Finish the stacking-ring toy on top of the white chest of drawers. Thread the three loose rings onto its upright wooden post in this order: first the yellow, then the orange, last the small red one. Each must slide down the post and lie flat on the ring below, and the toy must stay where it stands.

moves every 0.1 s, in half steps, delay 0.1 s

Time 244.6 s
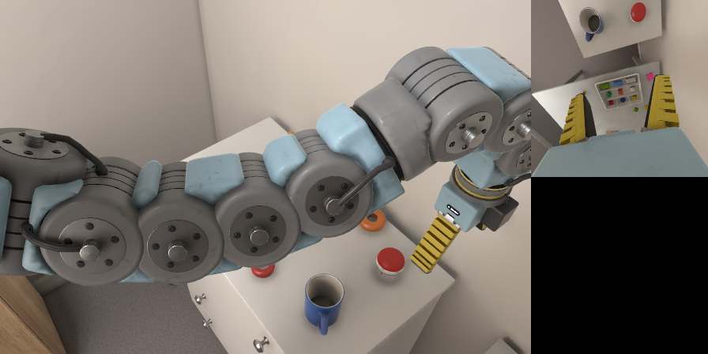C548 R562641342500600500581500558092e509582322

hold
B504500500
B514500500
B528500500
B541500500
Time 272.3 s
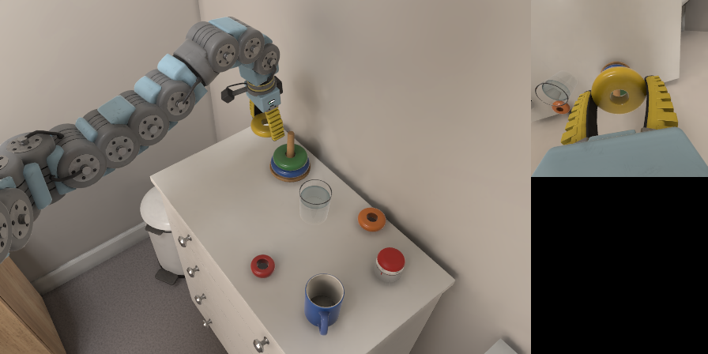C548 R497696469509599505449500586076e449638428

R499500501
hold
R501500501
R504500502
R510500502500502500500
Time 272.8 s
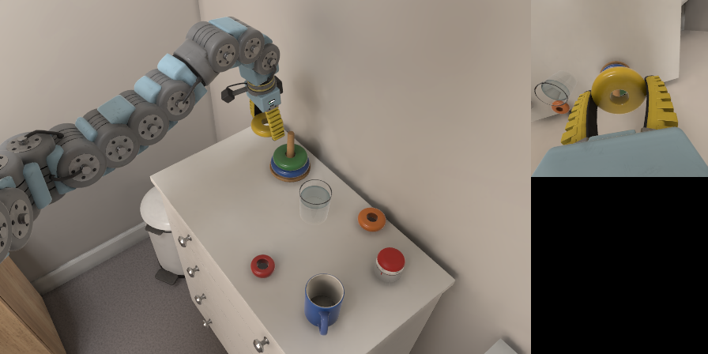C548 R498696469509599506449500586076e450637428

R515502505500504500500
R521502505500506500500
R525504503500506500500
R528506503500508500500
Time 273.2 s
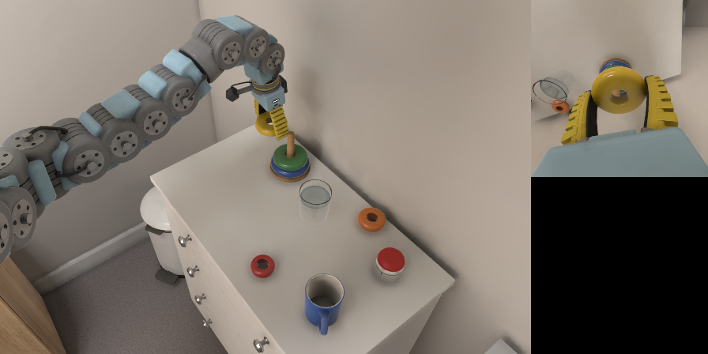C548 R501696470509599505452500588076e453635430

R532502505501510499500
R532500508501508499500
R528508506500506500500
R528506506501506499500
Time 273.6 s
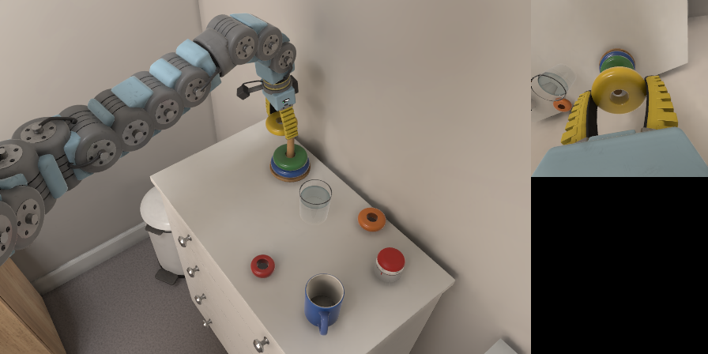C548 R507697471509599504457500590076e458631431

R520506503
R514510500
R510512502
R506508500
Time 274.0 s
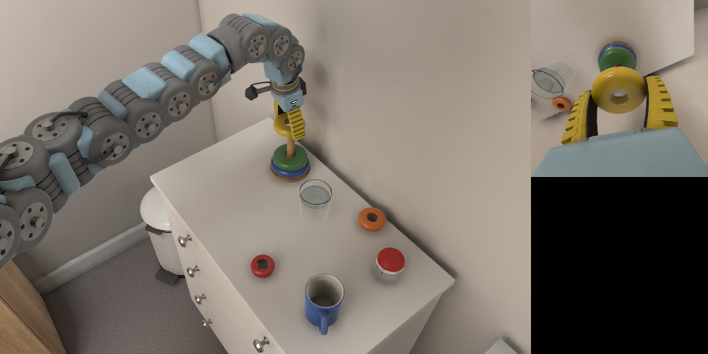C548 R512699472510599504460501591076e463628431

R500504500
hold
hold
hold
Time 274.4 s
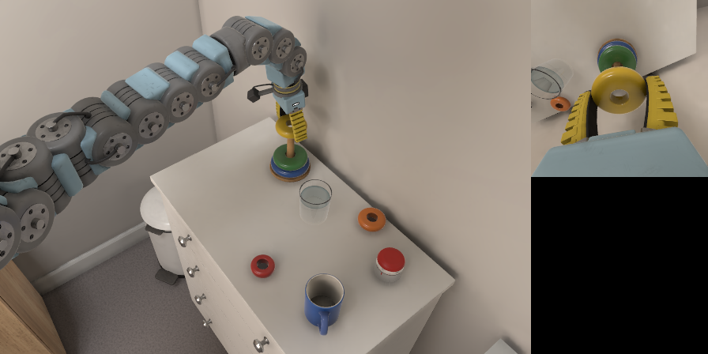C548 R513700472510599504460500591076e464629431

R499502499
R499504499
R497506500
R497508500
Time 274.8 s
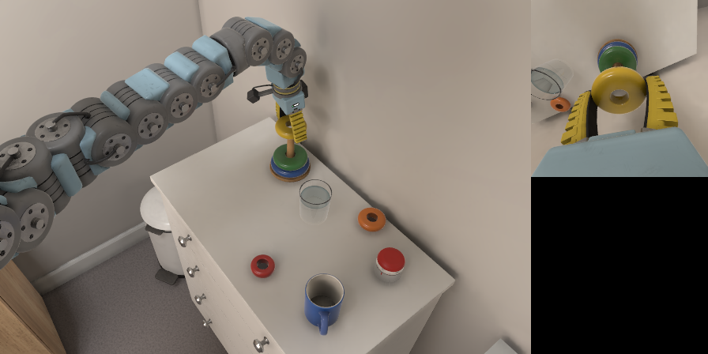C548 R513701472510599504460500591076e464629431

R497510497
R497510497
R499510499
R500510500
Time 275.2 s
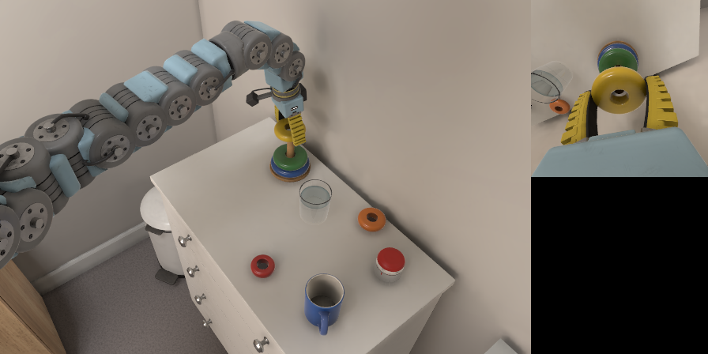C548 R512703472510599504459500591076e463631431

R500512500
R500510500
R500510500
R501510501
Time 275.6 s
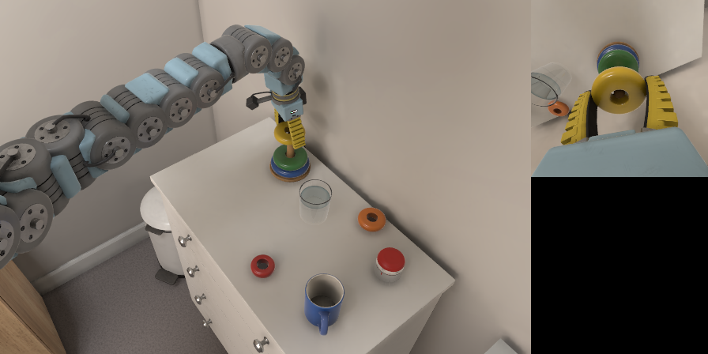C548 R512706472510599504460500591076e463632431

R501510501
R501508501
R500508500
R500510500
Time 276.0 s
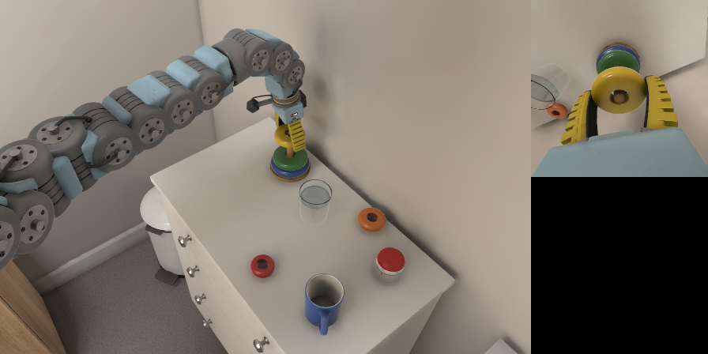C548 R512708472510599504460500591076e464634431

R500510503
R501510501
R501510501
R501510499
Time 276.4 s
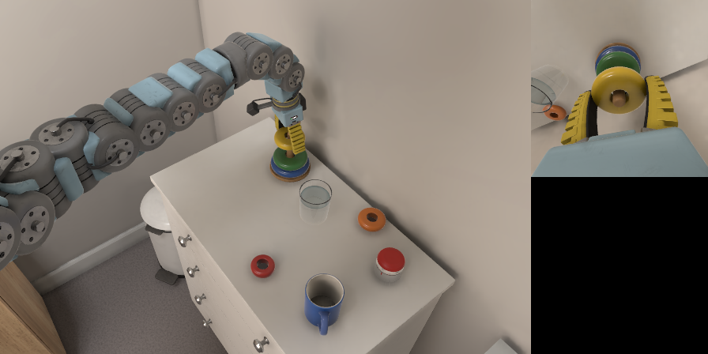C548 R512711472510599504459500591076e464635431

R501510499
R500510500
R500510500
R500510500
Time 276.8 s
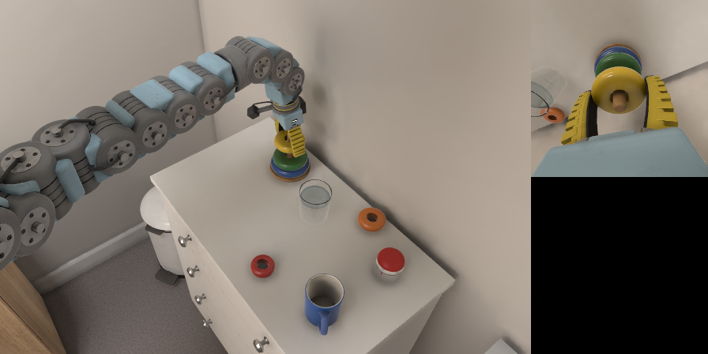C548 R512713472510599504460500591076e464637431

R500510500
R500510500
R499510501
R499510501
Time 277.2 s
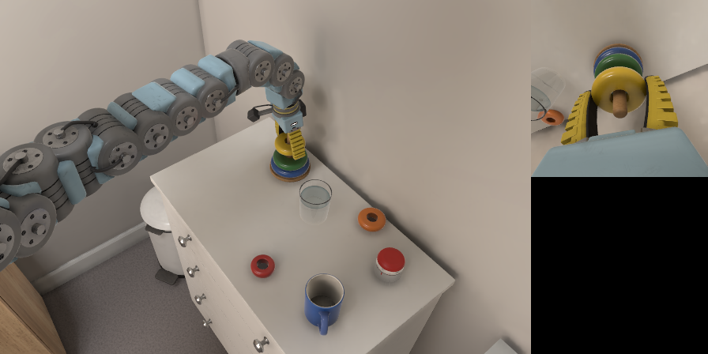C548 R512716472510599504460500591076e465638431

R500510500
R500512497
R500512497
R501510499
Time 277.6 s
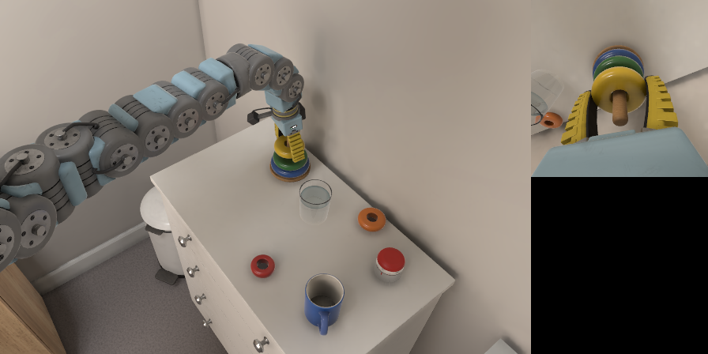C548 R512718471510599504460500591076e465640431

R501510499
R500512500
R500512500
R501510501
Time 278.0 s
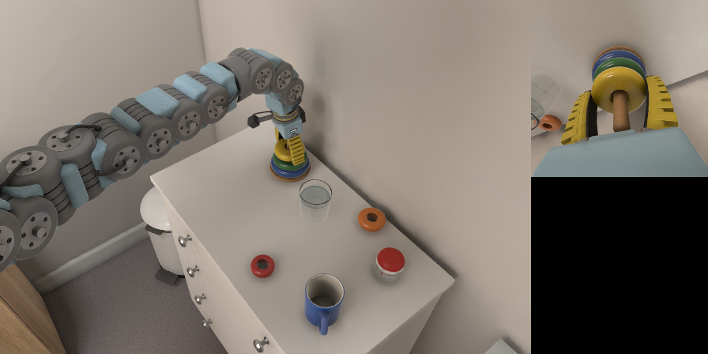C548 R512721471510599504460500591076e465642430

R501510501
R501508501
R500506500
R500504500
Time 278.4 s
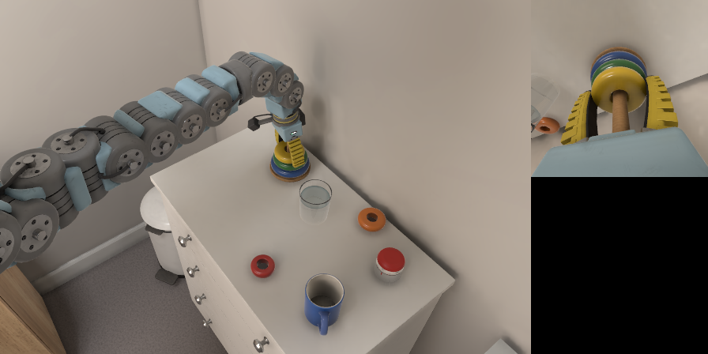C548 R512723471510599504459500591076e466643430

R500500500
hold
hold
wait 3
R500500500500500500514
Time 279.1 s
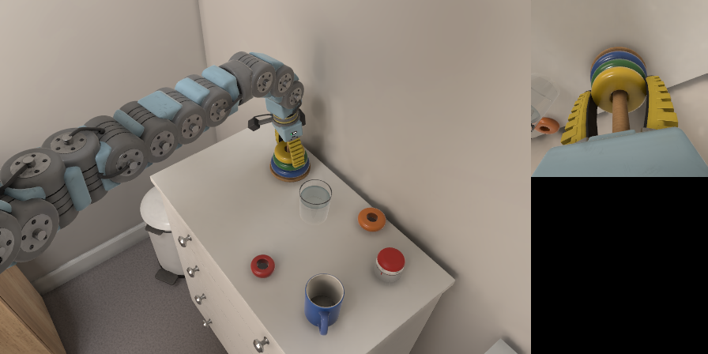C548 R512723472510599504459500591076e466643430

R500500500500500500511
hold
hold
hold
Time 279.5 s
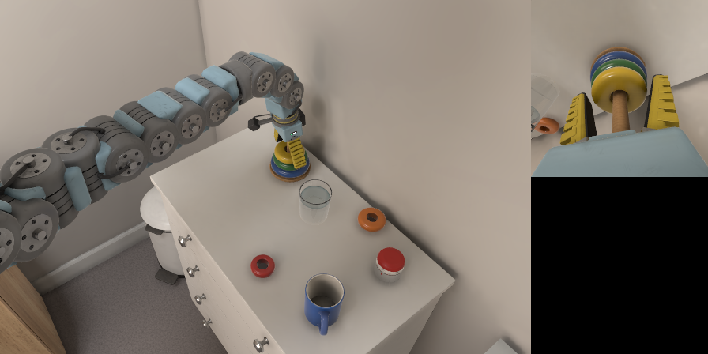C548 R512723472510599504459500591089e466643430

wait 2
R500496500
R501492501
R501484501
R500474500
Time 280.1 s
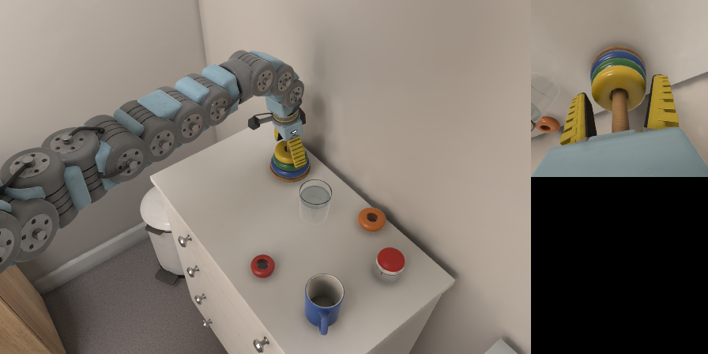C548 R512721472510599504459500591089e466643430

R497462500
R497452500499500501500
R499444499
R499442499
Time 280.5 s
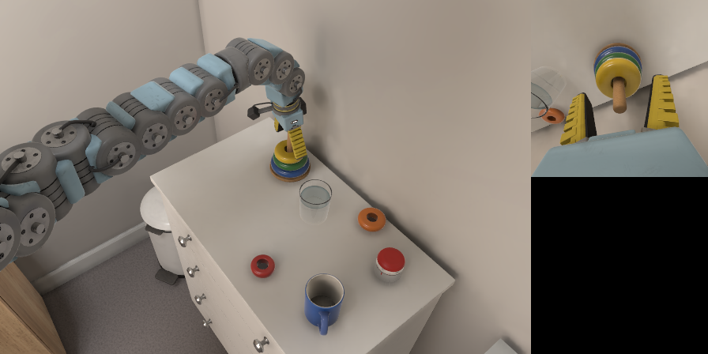C548 R512712472510599505460500591089e465637430

R497448500
R499456501
R500466500
R500476500
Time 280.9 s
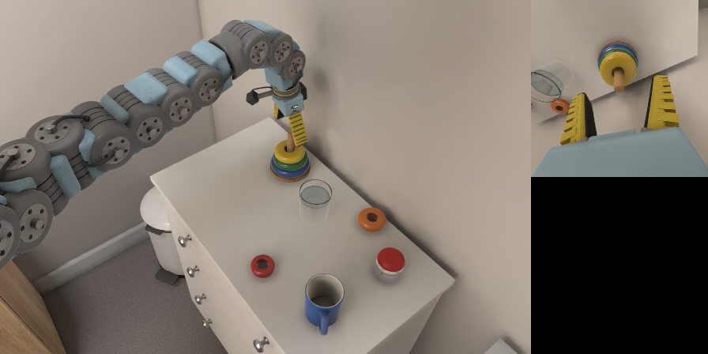C548 R512700472510599504460500591089e463630431

R499486499
R501490499
hold
hold
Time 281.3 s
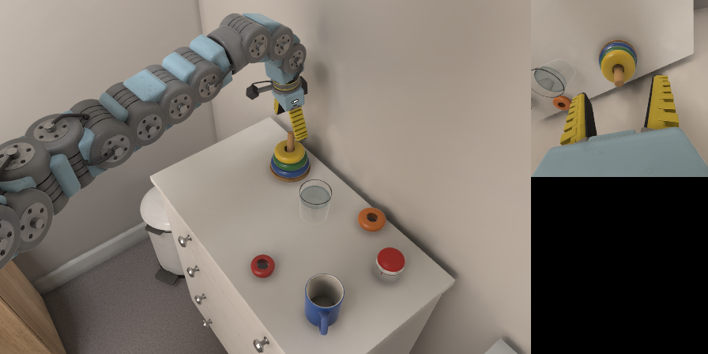C548 R512698472510599504460500591089e463629431

hold
hold
R502500496500506500492e499494501
R503500492501512501500
